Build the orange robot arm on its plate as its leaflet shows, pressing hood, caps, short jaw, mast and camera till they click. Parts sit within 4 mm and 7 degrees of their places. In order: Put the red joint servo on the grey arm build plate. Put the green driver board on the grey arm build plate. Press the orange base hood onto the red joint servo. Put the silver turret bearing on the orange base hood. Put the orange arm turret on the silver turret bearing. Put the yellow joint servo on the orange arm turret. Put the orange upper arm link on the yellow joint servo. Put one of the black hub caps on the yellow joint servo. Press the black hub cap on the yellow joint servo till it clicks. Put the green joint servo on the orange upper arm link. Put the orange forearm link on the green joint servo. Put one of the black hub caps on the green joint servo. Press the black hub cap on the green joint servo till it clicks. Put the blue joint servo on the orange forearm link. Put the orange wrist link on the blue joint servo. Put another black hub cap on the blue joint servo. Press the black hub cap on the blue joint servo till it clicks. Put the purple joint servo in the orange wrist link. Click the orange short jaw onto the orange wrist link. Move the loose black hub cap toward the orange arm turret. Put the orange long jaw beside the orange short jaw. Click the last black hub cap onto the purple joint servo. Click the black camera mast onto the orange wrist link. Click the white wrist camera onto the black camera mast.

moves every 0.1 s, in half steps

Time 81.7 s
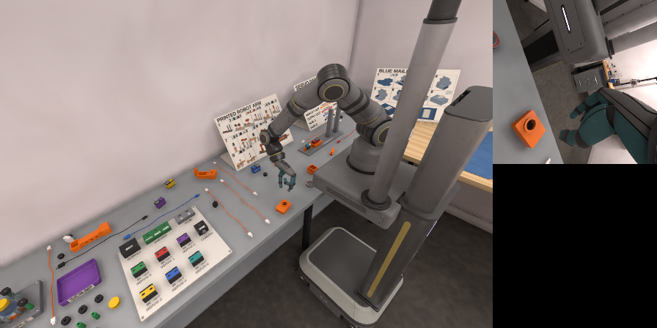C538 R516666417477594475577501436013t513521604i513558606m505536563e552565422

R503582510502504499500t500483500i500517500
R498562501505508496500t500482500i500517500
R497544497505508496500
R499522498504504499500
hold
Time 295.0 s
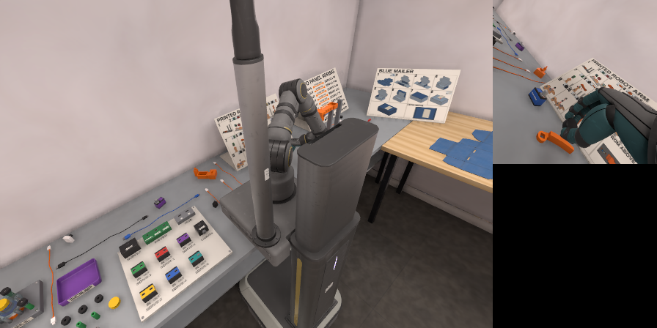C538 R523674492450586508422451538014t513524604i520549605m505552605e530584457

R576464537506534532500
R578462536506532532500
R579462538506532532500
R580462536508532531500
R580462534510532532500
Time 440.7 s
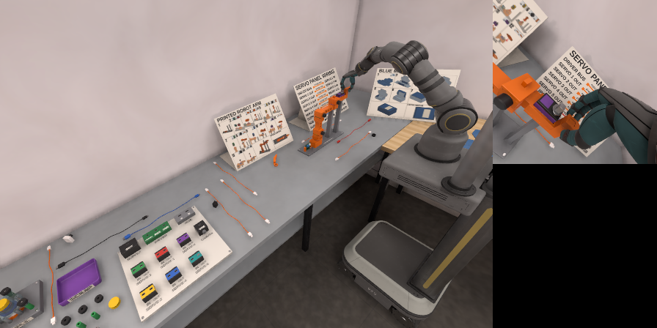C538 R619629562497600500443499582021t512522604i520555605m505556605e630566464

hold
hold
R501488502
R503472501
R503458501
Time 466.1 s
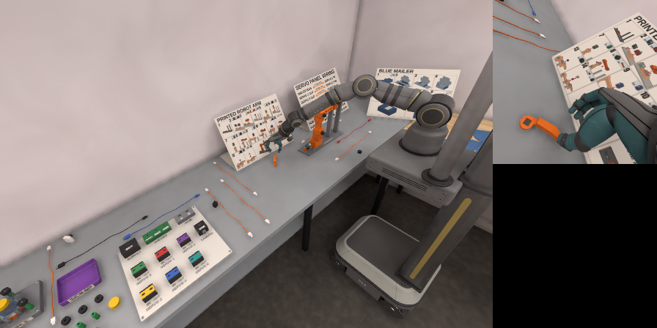C538 R512680504501600496406503535035t513515604i520563605m505563605e607598486

R502524499
R501550496500498500500
R501560496
R501550497
R503534501
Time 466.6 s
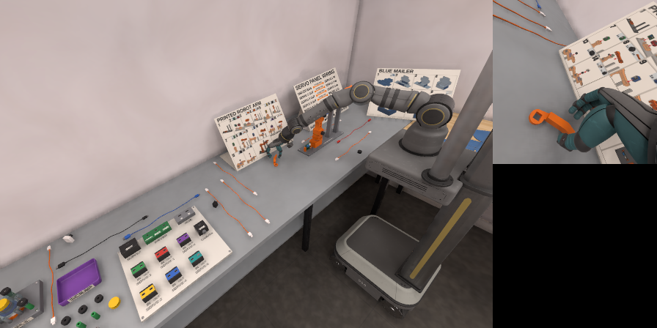C538 R512690503502600496406503534035t513515604i520563605m505563605e606604486

R503526501
R501514502
R500508500
hold
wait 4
Rt500505500i500496500m500496500
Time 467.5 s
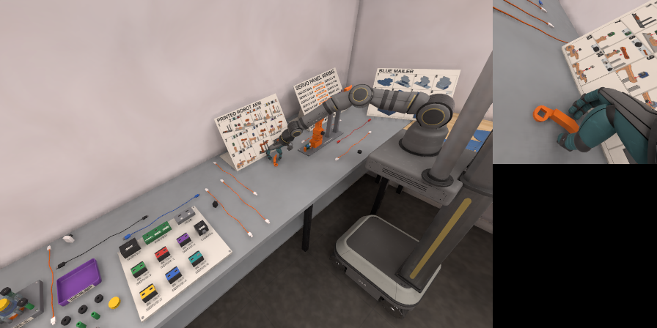C538 R512693503502600496406503534035t513515604i520563605m505563605e605607485

hold
Ri500496500m500496500
Rt500503500i500496500m500496500
Rt500503500i500496500m501496500
Rt500503500i500496500m501496500
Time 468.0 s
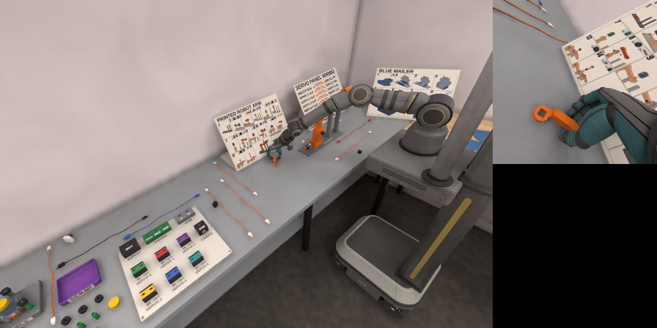C538 R512693503502600496406503534022t513521604i520556605m505556605e605607485

Rt500503500i500496500m500495500
Rt500503500i500496500m500495500
Rt500503500i500496500m500495500
Rt500503500i500496500m500495500
Rt500504500i500496500m500495500
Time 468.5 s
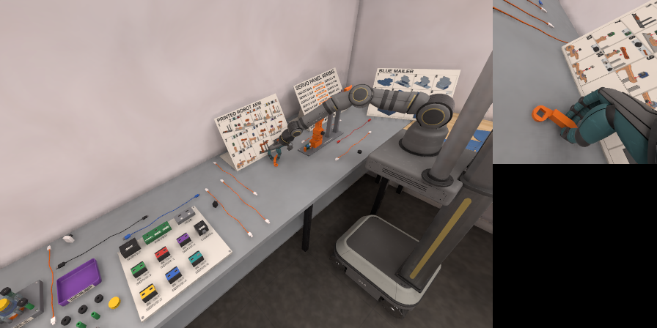C538 R512693503502600496406503534012t513525604i520551605m506549605e605607485

Ri500496500m500495500
Rt499499500i500496500m500500499
Ri500495500m500501499
Rt500501500i500498500m500499500
Rt501510498i499498499m499495499
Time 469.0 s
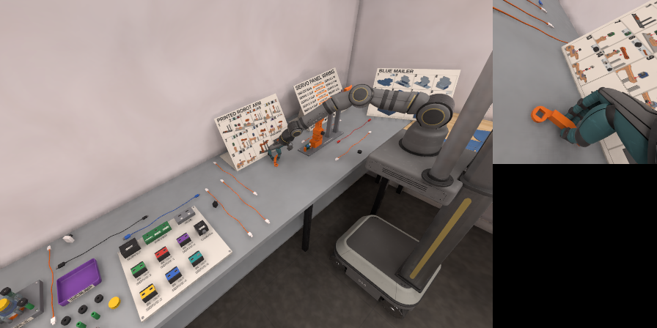C538 R512693503502600496406503534010t513524605i520546606m506548605e605607485

Rt502518495i499496498m499491497
hold
Ri499493497
Ri498492497m500492496
R501490502t501516495m500491496
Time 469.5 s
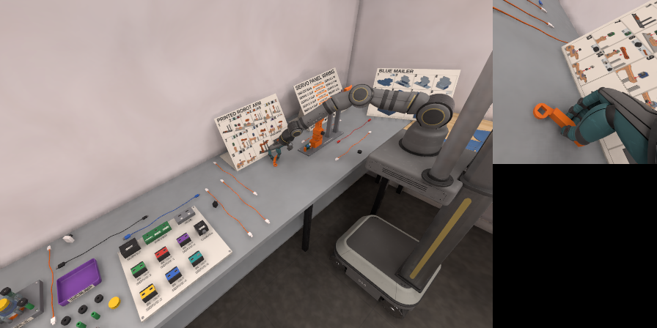C538 R512693503502600496406503534007t513527604i520547605m506547605e605607485

R500478500t501516494
R504460507500502508500t501517494e506456498
R516448518502504518500e510424491
R532432536500508527500t501517494i499492497
R551420551496512528500m498490495
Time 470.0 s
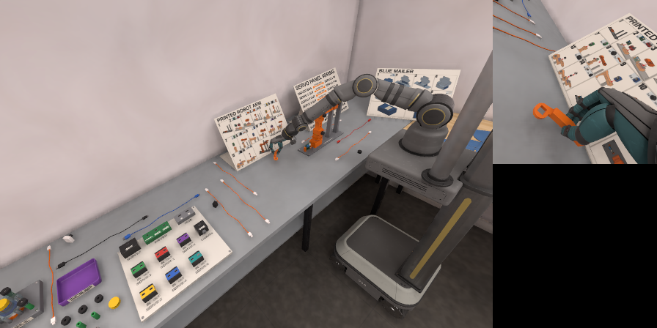C538 R514682507490599497407492537007t513527604i520547605m506547606e606595484

R563412562496514526500t501518493
R569410567494516523500t502520492i498491496m498489494
R569412567495516516500i498490496
R571416566495516512500
R572418564496516508500e570438522
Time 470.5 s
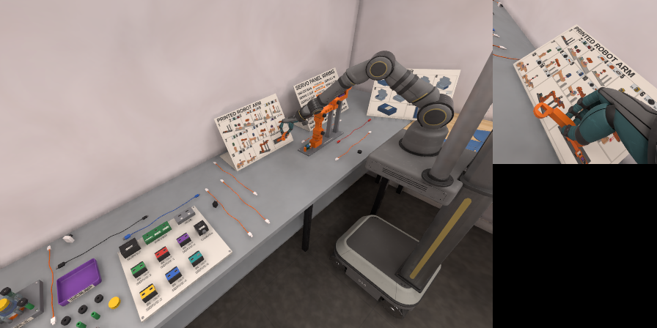C538 R528664520475597495414480547006t513528604i521547605m504546605e614575478

R575418559495516506500e579442524
R576420556494516502500e585446524
R579422553494514500500e585452518
R583426552496516499500e576454504
R587430551495516497500
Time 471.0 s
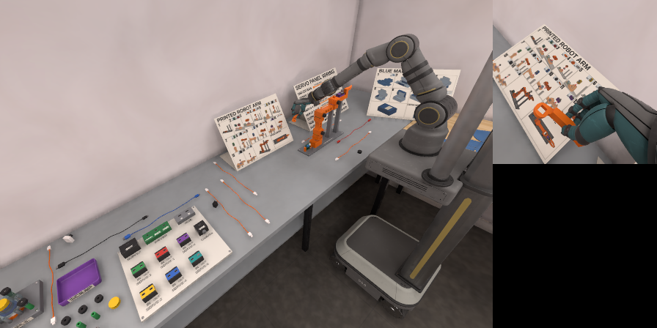C538 R545646533472596495421480558006t513528604i521547605m504546605e632562482

R589432550495516497500
R589432550494516494500
R591434551496518493500
R594436553495518491500t501519493
R598440553497518490500
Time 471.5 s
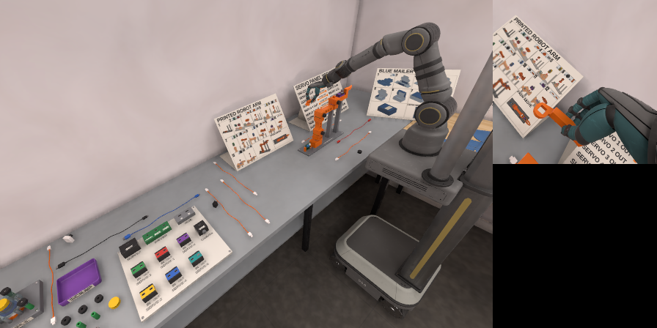C538 R568630545475597495430485570006t513528604i521547605m503546605e640554473

R602442552497518490500
R601446550496518489500t500519493i497489495
R601452548496518489500
R601460548498518486500
R605466547498518486500
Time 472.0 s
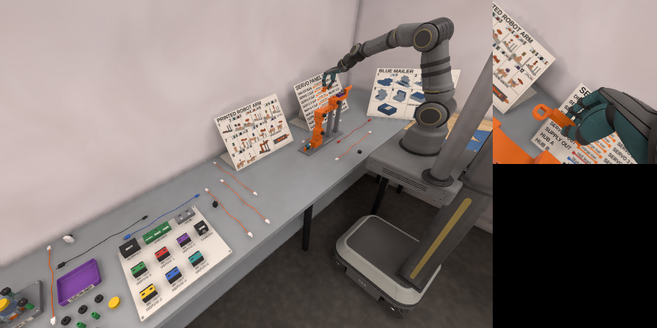C538 R591619556483598496440493579006t513527604i521546605m503546605e645551468

R607476548498518486500
R610488550497518484500
R605502549499518484500
R593512544500518485500
R572520536500516487500
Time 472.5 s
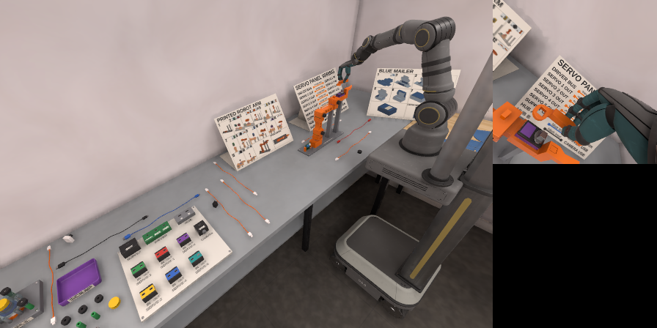C538 R615618567494600497451500587006t512527604i521546605m503546605e648551470

R550526526499514490500
R528524515500508492500
hold
R503506501
hold
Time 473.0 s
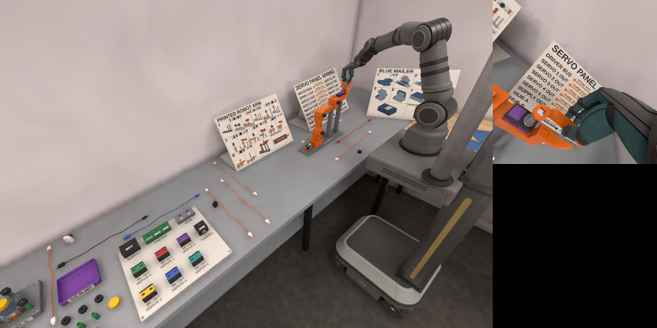C538 R620621569498600497455502589006t512527604i521546605m503546605e647552472

hold
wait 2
R500506500499492498500
R498514501501486496500
hold
R498506501499494498500t502520492i496489495
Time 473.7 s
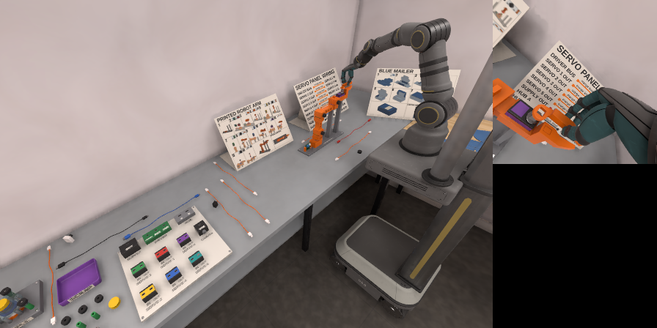C538 R620623569500600497450503587006t512527604i521546605m503546605e647553473

R500500500
hold
hold
R500502500501494502500i499490496
R499502498499490503500
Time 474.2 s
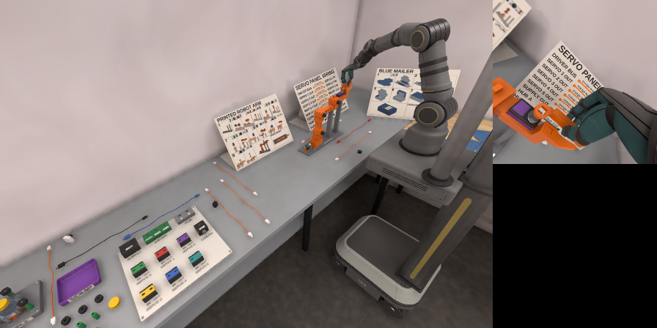C538 R620623569500600496449503586006t512527604i518547605m503546605e647553474

hold
hold
hold
hold
hold
R501500502499496503500
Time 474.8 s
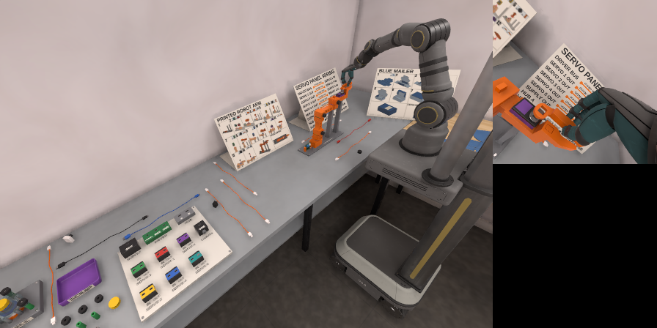C538 R620624569499600496446503584006t513527604i519547605m503546605e647553474

hold
hold
R500500500t501520493i498489496
R500502500
R500504500
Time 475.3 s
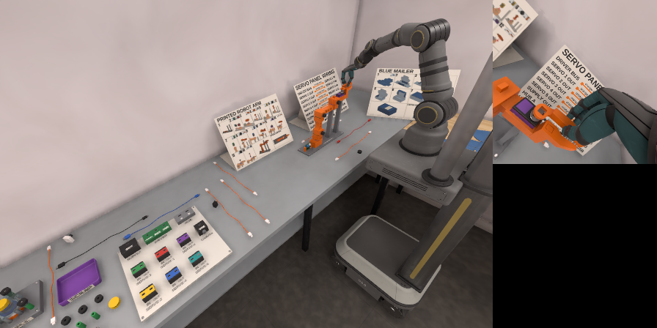C538 R620624569498600495444503583006t512527604i518547605m503546605e648553475

R498506501
R498506501
R498506501
R501506502
R501510502500498500500
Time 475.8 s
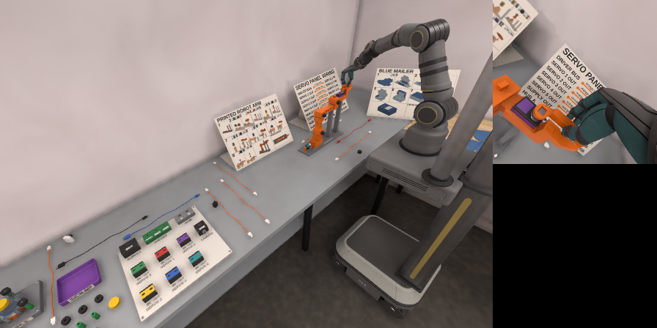C538 R620625569498600495444503583006t512527604i518547605m503546605e647553475

R501512502
R500498500500500500500t500520492i499489495
hold
R497494499
hold
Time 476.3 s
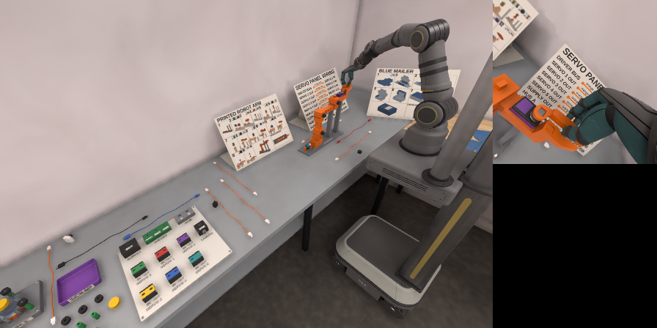C538 R620625569498600495444503583006t512527604i519546605m503546605e647553475

hold
hold
R500500500501498502500
R500502500499500504500
R501504502
R501508504
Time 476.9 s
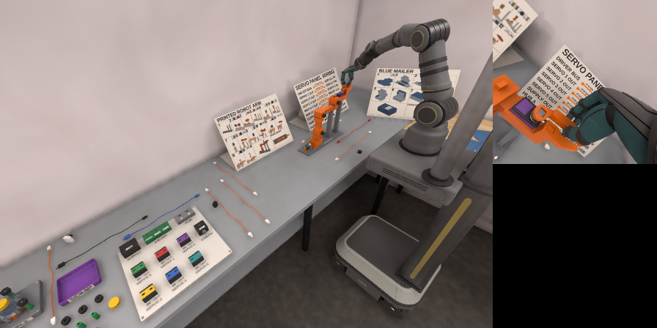C538 R620625569496600495444502583006t511527604i519546605m503546605e648553475

R499510504
R499510504
R497498499
hold
hold
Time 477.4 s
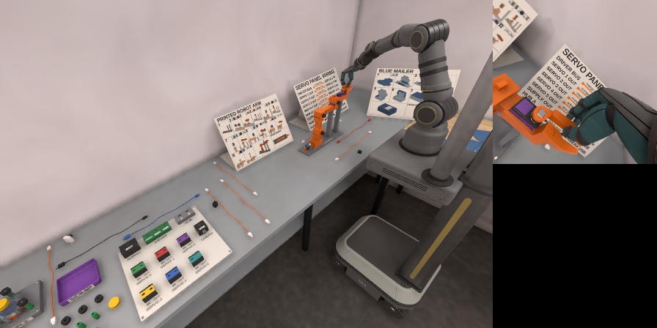C538 R620626569496600495444502583006t511527604i519546605m503546605e648553476

hold
hold
hold
Rt501500500i500505500m500505500
Rt501500500i499505500
Rt499500500i499505500m500505500
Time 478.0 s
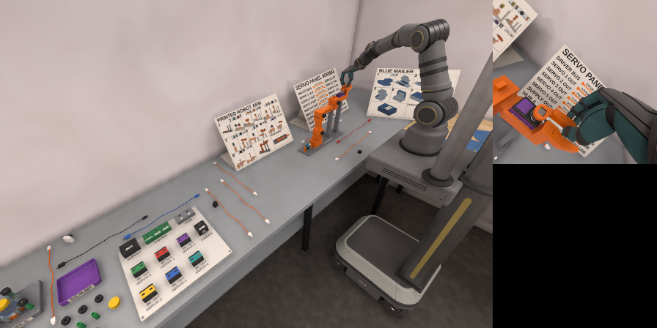C538 R620626569496600495444502583011t512527604i518550605m503550605e648553476

Rt499500500i499505500m501505499
Ri500504500m500502500
Ri501501500
Rm500498501
Rm500498500
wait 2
R500490500
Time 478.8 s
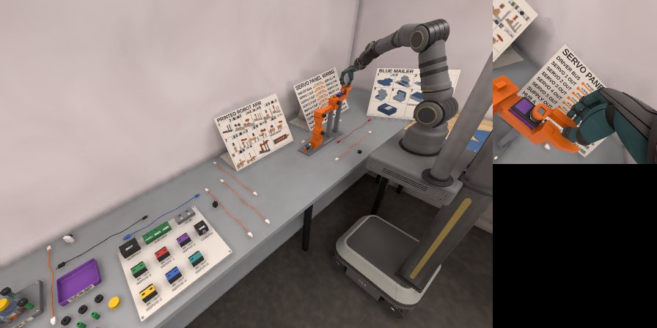C538 R620626569496600495444502583013t511527604i519553605m504552605e648553476

R500480500
R501472502
R503470501i500499500
R501470502i499499500m500501500
R501472502
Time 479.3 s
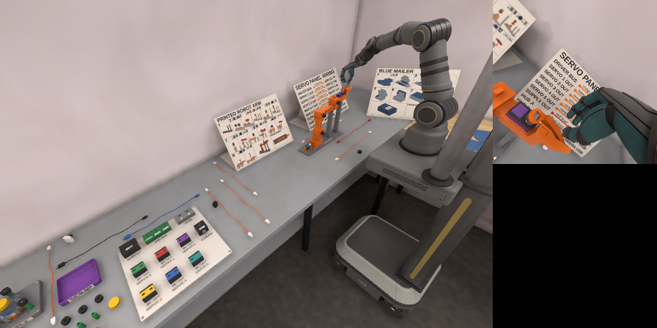C538 R620620569496600495444502583013t511527604i518552605m503552605e648553474

R501480502
hold
hold
hold
R492502496
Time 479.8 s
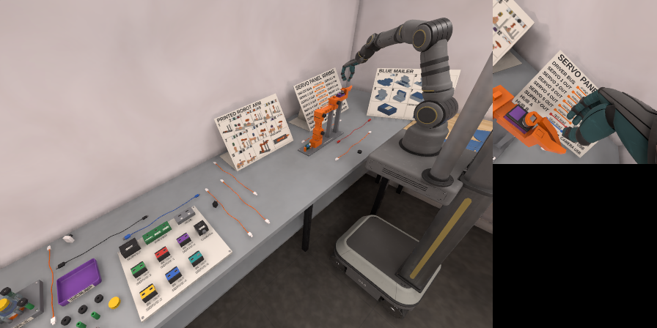C538 R620618569496600495444502583013t511527604i518552605m503552605e648552474

R484504490
R473506479
R466508473
R458510467
R456510466
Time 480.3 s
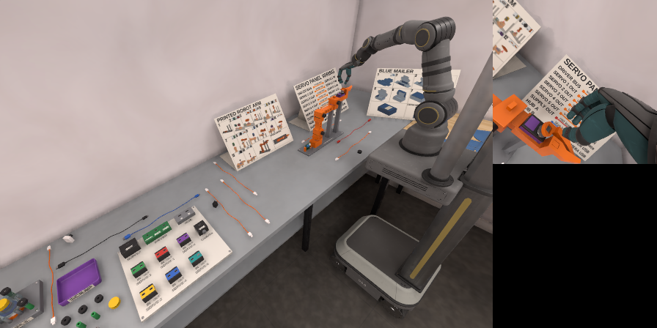C538 R614619565496600495444502583013t511527604i518552605m503552605e648551471

R459512469
R470514476
R483514486
R494512494
R500506500
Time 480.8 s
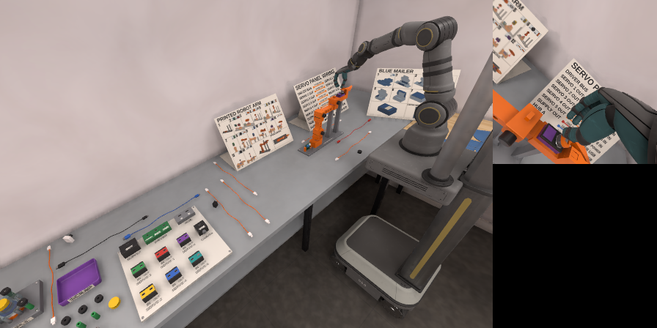C538 R608622560496600495444502583013t511527604i518552605m503552605e648551468

hold
hold
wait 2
R501504502
R501508504
R501510504
